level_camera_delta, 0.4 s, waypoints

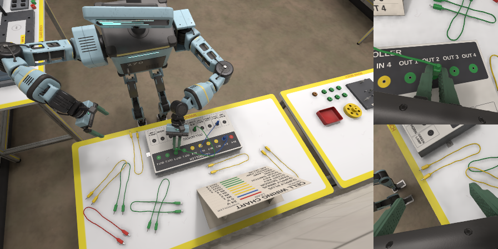R -336 842 430, 47 88 0, 0 0 -100, 110. L 11 959 367, -3 72 -70, -100 -1 3, 12. Base. Camera 1056, 6 88 46, 100 -7 0

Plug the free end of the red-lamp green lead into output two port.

R500500500 L499502500500500500488 B500500500
